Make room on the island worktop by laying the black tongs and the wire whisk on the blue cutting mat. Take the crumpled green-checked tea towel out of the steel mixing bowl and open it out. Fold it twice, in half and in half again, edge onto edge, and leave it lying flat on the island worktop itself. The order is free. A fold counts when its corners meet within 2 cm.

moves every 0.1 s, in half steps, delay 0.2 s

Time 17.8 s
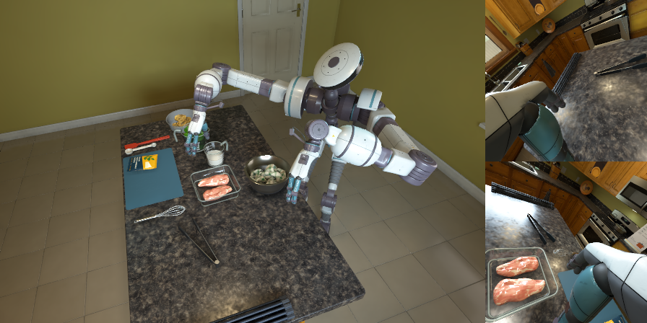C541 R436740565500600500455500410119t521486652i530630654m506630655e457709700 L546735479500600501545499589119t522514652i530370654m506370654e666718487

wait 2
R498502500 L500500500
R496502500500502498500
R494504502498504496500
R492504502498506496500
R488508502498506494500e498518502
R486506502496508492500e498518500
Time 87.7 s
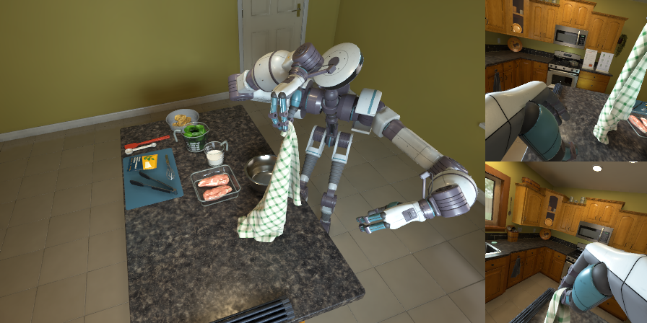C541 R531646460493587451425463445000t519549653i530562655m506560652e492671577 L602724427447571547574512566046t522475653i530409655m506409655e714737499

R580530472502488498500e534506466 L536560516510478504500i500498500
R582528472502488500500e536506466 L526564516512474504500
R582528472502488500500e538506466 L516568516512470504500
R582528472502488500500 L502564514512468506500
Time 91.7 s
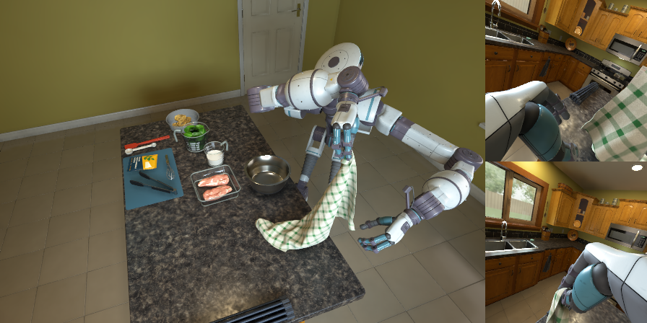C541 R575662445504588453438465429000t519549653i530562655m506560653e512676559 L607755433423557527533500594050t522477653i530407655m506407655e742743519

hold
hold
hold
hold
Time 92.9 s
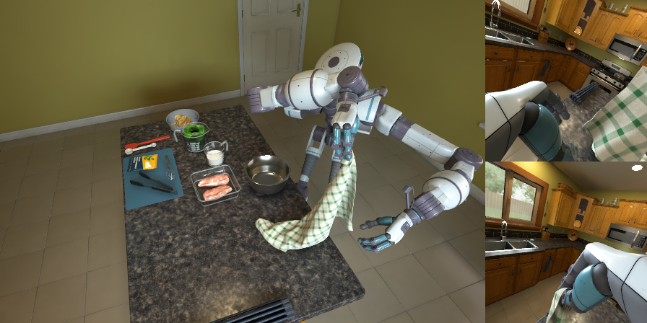C541 R575662445504588453438465429000t519549653i530562655m506560653e512676559 L607755433423557527533500594050t522477653i530407655m506407655e742743519

hold
hold
hold
L494494492502514500500m500499500
L488488486504530502500t500504500i500496500m500496500
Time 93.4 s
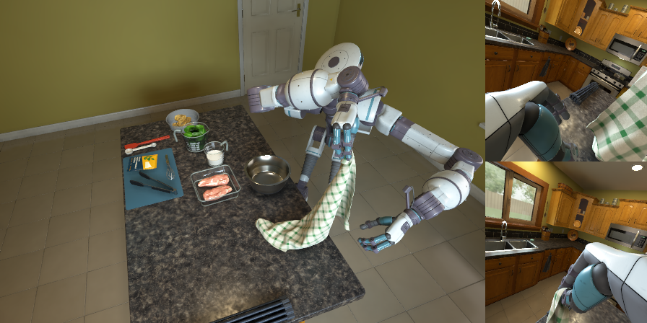C541 R575662445504588453438465429000t519549653i530562655m506560653e512676559 L607755433423557527533500594050t522477653i530407655m506407655e742743519

L478484476504548504500t500505500i500495500m500495500
L472480472506558506500
L468476470506564506500e360518414
L468474474506566506500e342498414
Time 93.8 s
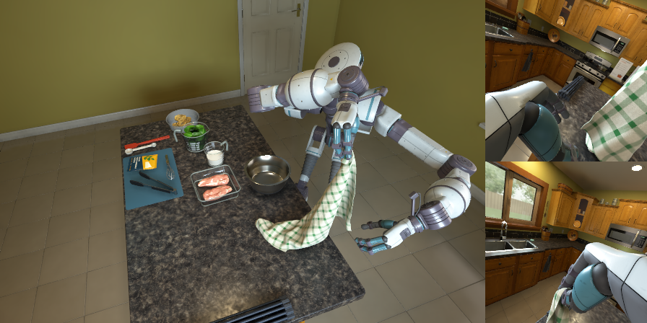C541 R575662445504588453438465429000t519549653i530562655m506560653e512676559 L603751430433554551560498580058t521481653i530403655m506402655e726750508

L468474480506564506500e334480422
L470478484506558504500
L472480494504550502500
R502498500 L472484508502540502500
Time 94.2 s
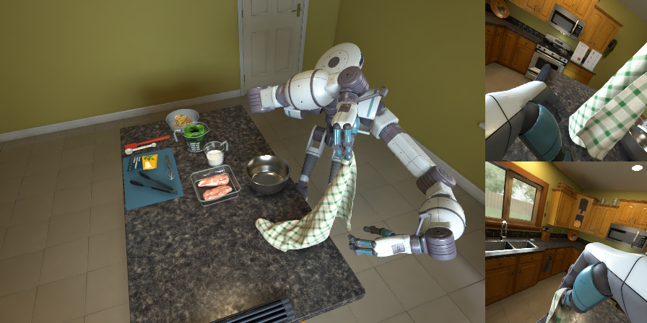C541 R575662445504588453438465429000t519549653i530562655m506560653e512676559 L599747426459549577588499547060t521482653i530402655m506402655e694747493

L476490524502526500500
L482498538
L486502548
L488502550
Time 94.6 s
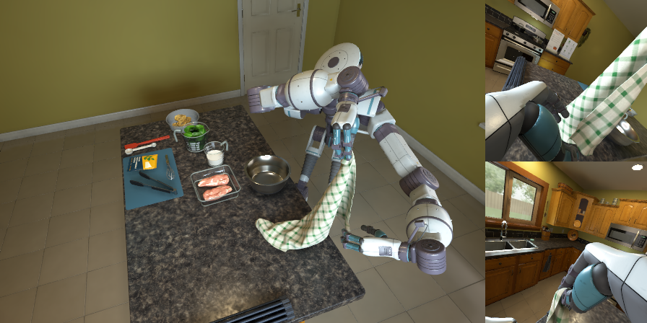C541 R575662445504588453438466429000t519549653i530562655m506560653e513676559 L594745431475547585596500529060t521482653i530402655m506402655e680744489

L488502546
R498500500 L486504542t500498500m500501500e538516512
L490504530t500494500i500504500m500504500
Lt500494500i500505500m500505500
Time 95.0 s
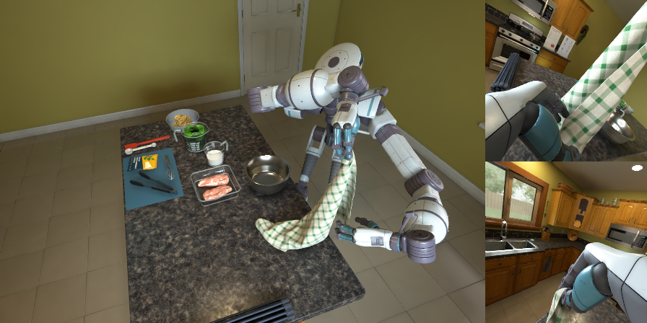C541 R575662445504588453438466429000t519549653i530562655m506560653e512676559 L591745441475547585596500528059t521482653i530402655m506402655e689749492

Lt500495500i500505500m500505500
Lt500496500i500505500m500505500
Lt500496500i500505500m500505500
R500500500 Lt500496500i500505500m500505500
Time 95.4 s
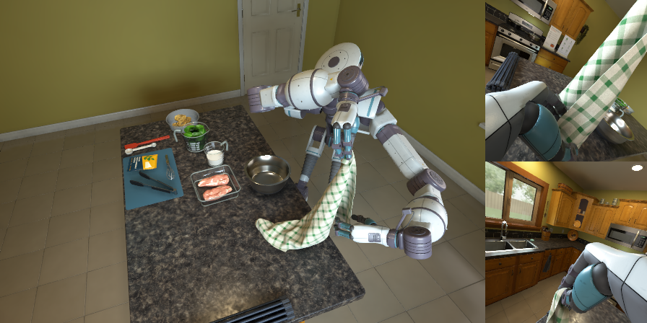C541 R575662445504588453438465429000t519549653i530562655m506560653e512676559 L591745442475547585596500529047t522475653i530408655m506408655e690750492

Lt500496500i500505500m500505500
Lt500496500i500505500m500505500
Lt500496500i500505500m500505500
Lt500496500i500505500m500505500
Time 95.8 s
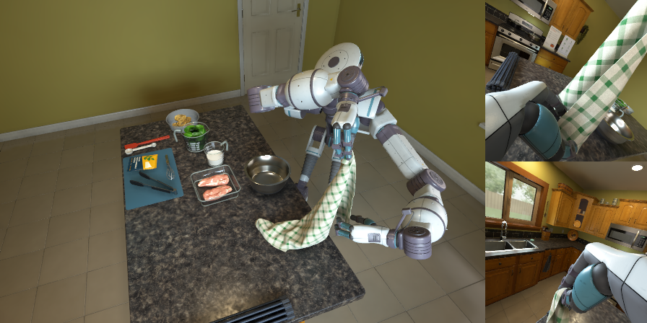C541 R575662445504588453438465429000t519549653i530562655m506560653e512676559 L591745442475547585596500529034t522470653i530415655m506416655e690750492

Lt499495500i500505500m500505500
Lt499495500i500505500m500506500
Lt500495500i500506500m500506500
Lt500495500i500506500m500506500
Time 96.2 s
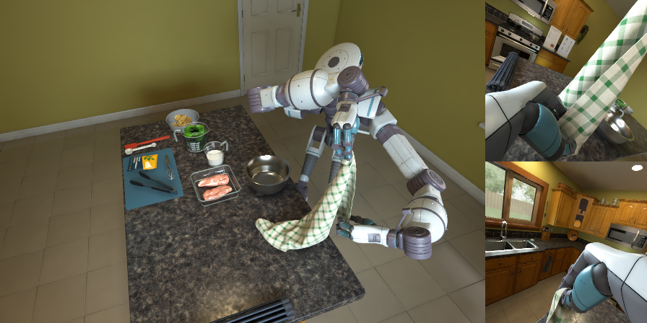C541 R575662445504588453438465429000t519549653i530562655m506560653e512676559 L591745442475547585596500529024t521465653i530421655m506421655e690750492

Lt500495500i500506500m500506500
Lt500495500i500506500m500506500
Lt500495500i500506500m500506500
Lt500495500i500506500m500506500
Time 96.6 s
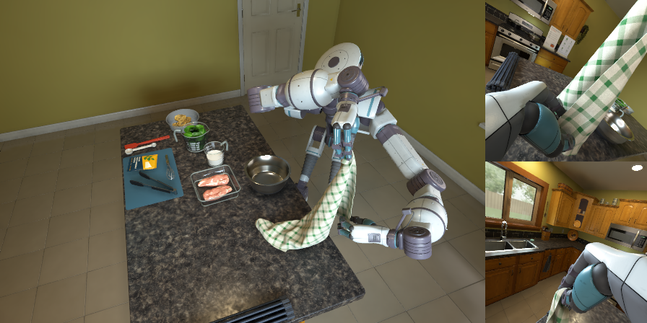C541 R575662445504588453438465429000t519549653i530562655m506560653e512676559 L591745442475547585596500529009t522458654i530429655m506430655e690750492

Lt500495500i500506500m500506500
Lt500494500i500507500m500506500
Lt500494500i500506499m500505500
Lt500493499m500503499
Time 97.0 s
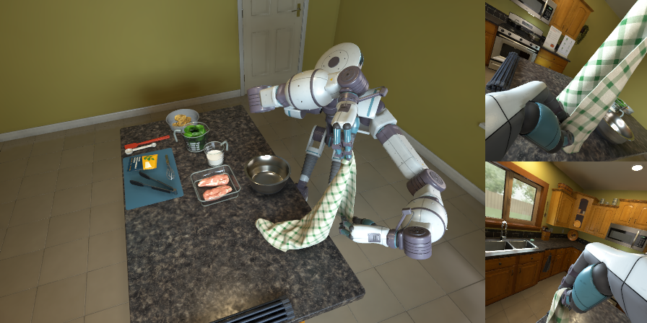C541 R575662445504588453438465429000t519549653i530562655m506560653e512676559 L591745442475547585596500529000t522454654i530435656m506437655e690750492

Lt500496499m500502499
Lt501481494i499514495m501506497
Lt503468486i498523490m501510494
Lt505459481i498529487m501513493
hold
